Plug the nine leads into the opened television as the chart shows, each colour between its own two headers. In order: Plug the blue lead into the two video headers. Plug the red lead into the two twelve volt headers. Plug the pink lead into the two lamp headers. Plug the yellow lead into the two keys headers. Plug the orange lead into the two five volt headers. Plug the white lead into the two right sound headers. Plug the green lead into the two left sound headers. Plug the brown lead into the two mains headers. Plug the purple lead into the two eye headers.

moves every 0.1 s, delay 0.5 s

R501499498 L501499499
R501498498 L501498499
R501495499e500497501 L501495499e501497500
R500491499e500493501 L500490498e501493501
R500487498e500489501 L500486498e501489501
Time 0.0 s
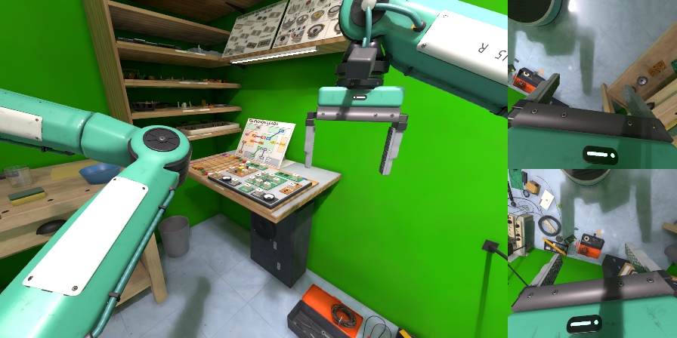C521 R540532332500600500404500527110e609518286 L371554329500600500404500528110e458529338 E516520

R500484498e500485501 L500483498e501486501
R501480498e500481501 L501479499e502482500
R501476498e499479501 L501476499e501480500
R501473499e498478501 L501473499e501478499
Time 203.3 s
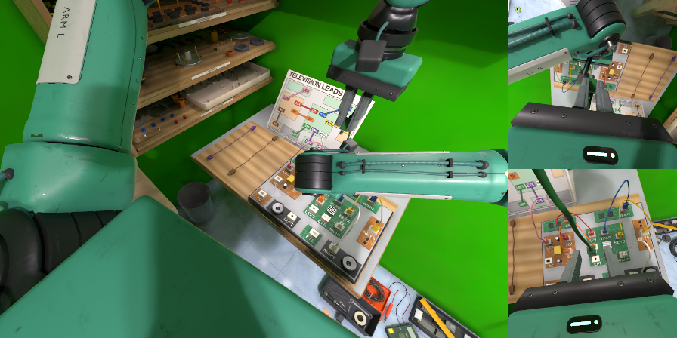C550 R554618336545576547573499432040e613550282 L544562328500600500427500568013e455505351 E532550

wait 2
R499504500 L498506502
R499510501 L494514507501500499500
R500519502 L491525514502500498500
R500525502501500499500 L488534519503500497500e485517510
R500530503 L487541522503500497500e484521511
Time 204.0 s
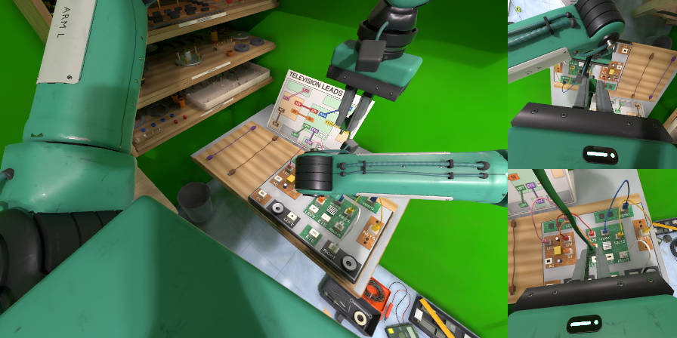C550 R554618336544576547573500432013e614550282 L544562328500600500427500568013e455505351 E532550

R500531502501499499500 L487545523503500497500e484523511
R501532501 L487545522504499497500
R501531500501500500500 L488542521504499497500
R501531500 L488541519503500497500
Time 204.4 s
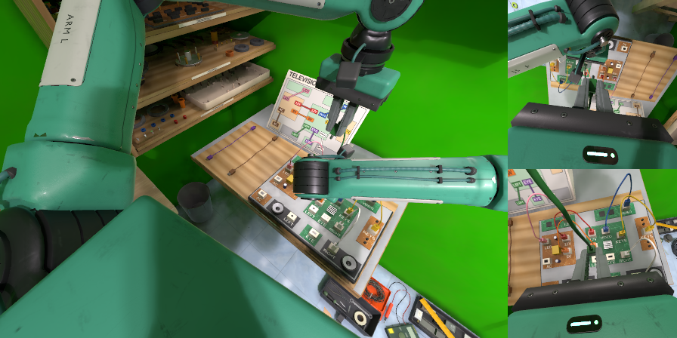C550 R554623337545576547573500432013e613553283 L542568332501600501427500568013e452508354 E532550

R500531500 L489540518503500497500e488522507
R500529500 L490539517503500497500e491519505
R500525499 L492536514503500498500
R500516499 L495526509503500499500
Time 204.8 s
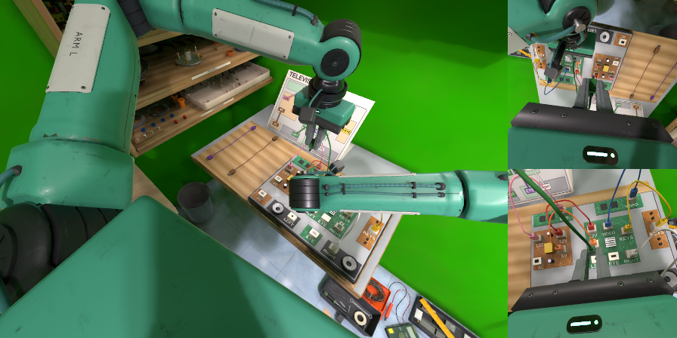C550 R554637338545575548573499432013e611561284 L537587342506600506426500568013e444517358 E532550

R500508499 L497514504502500499500
R500504498 L499506501
R500504498501500499500 L499503500
hold
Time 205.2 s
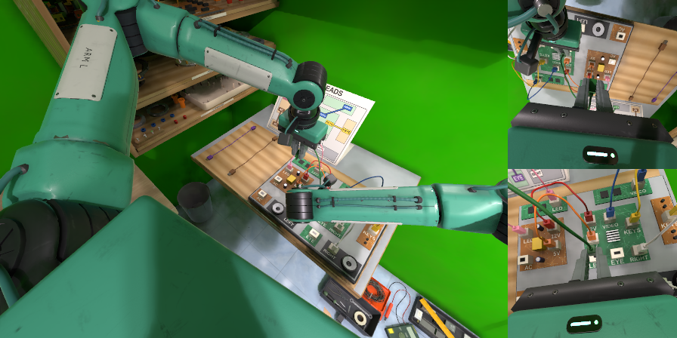C550 R554652339546574549573500432013e608570285 L532607351510599511426501568013e438527361 E532550

hold
hold
L501499498
hold
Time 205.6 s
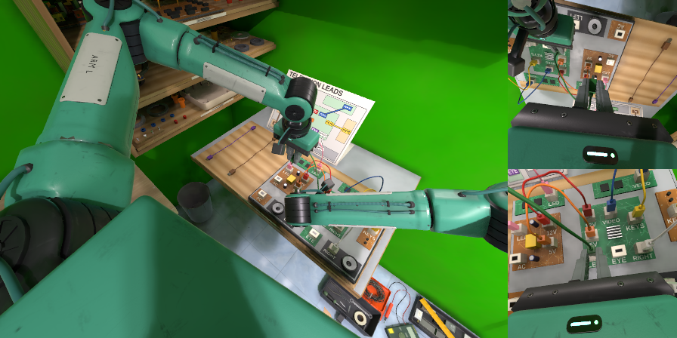C550 R554656339546574549573500432013e607573285 L530613354512599512426500568013e437531362 E532550

hold
hold
R500500498
R500503498
R500505498
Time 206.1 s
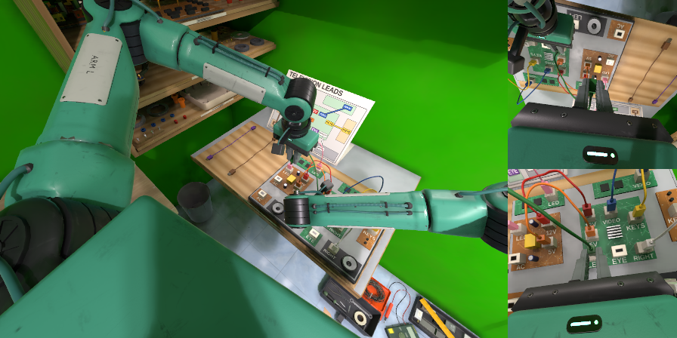C550 R554656339546574549573500432013e607574285 L530614354512599513426500568013e437531362 E532550

R501505498
R501504498
R500505498
R500506498
R500507498
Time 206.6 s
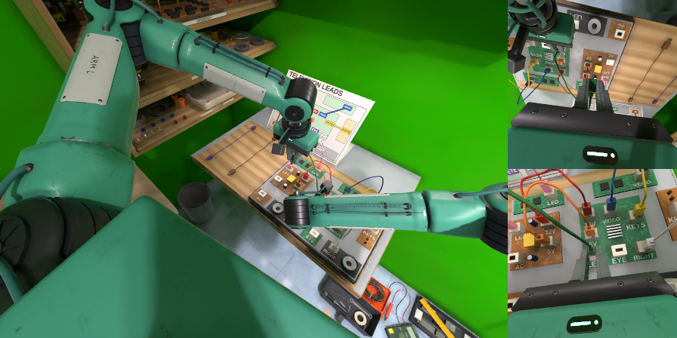C550 R554657339546574549573500432013e607574285 L530614354512599513426500568013e437531362 E532550

R501508498
R501508497
R501508497
R501499499500500500500
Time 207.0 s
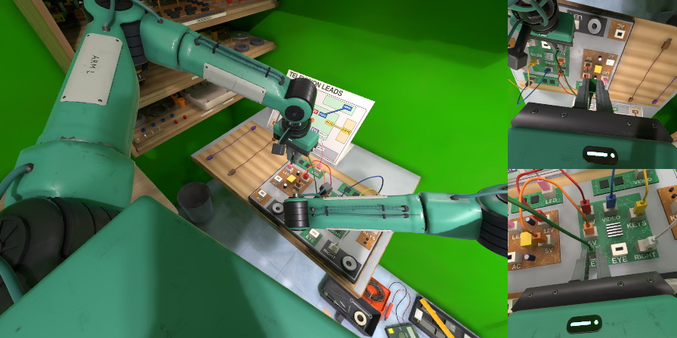C550 R554659339547573550573500432013e606576285 L530614354512599513426500568013e437531362 E532550

R500499499499500501500
hold
hold
hold
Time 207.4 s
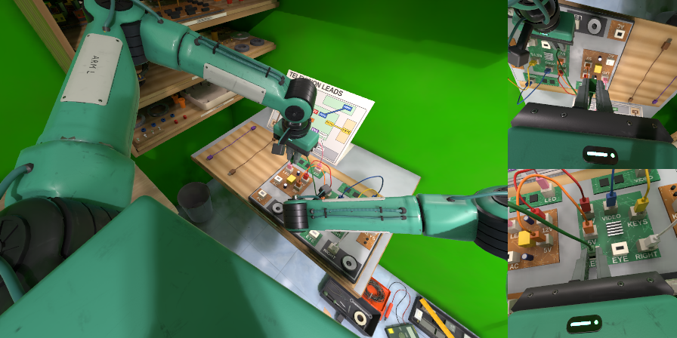C550 R554661339547573550573500432013e606577285 L530614354512599513426500568013e437531362 E532550

hold
R500500498499499501500
R500501499
hold
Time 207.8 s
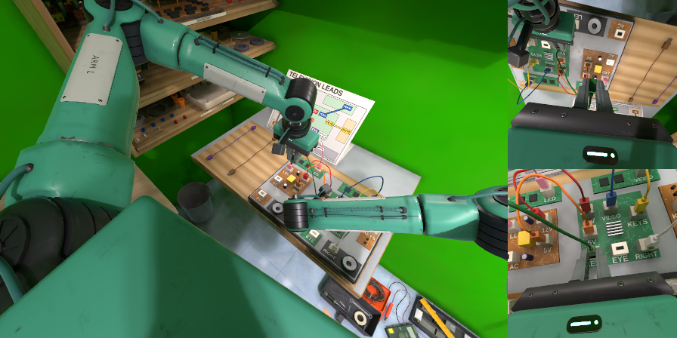C550 R554660339547573550573500432013e606577285 L530614354512599512426500568013e437531362 E532550

hold
R500499499500500500500
hold
hold
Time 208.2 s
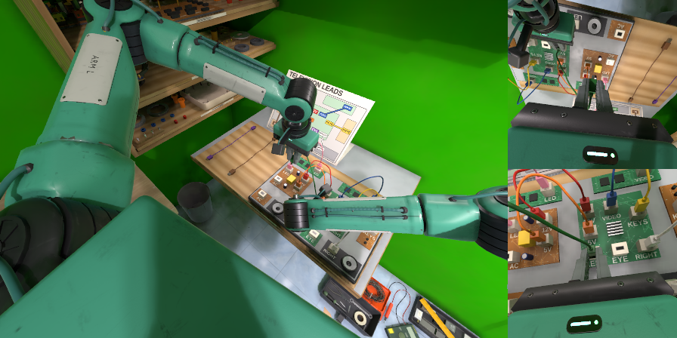C550 R554661339546574550574500432013e606577285 L530614354512599513426500568013e437531362 E532550

hold
R500499499500500500517
hold
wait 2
R499496497
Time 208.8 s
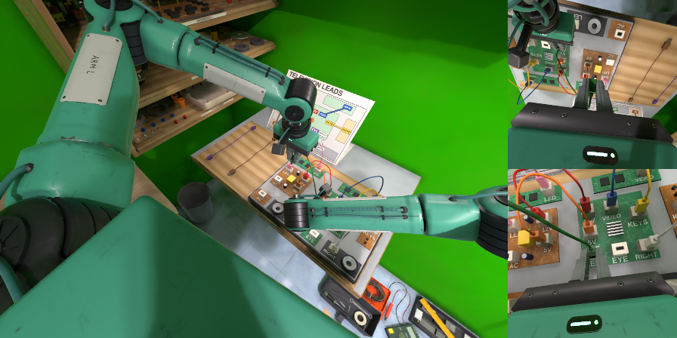C550 R554660339546574550574500432013e606577285 L530614354512599512426500568013e437531362 E532550

R495490493
R493481491
R493472493
R496463495
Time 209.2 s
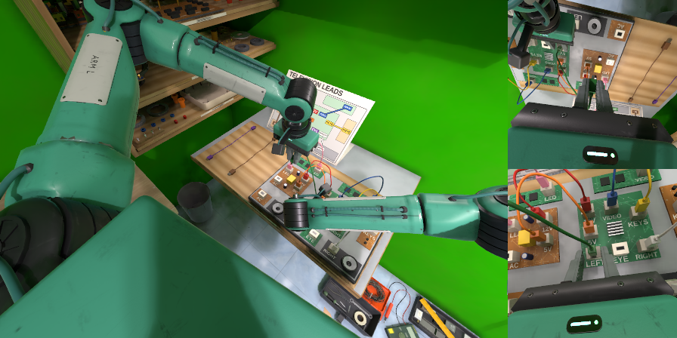C550 R554660339546574549574499432030e606577285 L530614354512599512426500568013e437531362 E532550

R499452497500500501500
R504445498500501501503
R512444496
R524451492499500500507 L501502496501500499500
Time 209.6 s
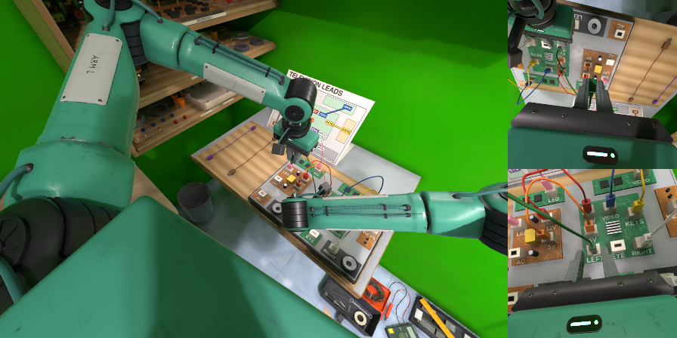C550 R552655337546574550574500432030e606575285 L530614354512599512426500568013e437531362 E532550

R540461487 L502508491504500497500
R551474484499500501507e544475461 L503516484507500494500
R556485483 L504524478510500491500
R556491483499501501506 L504530474512500490500
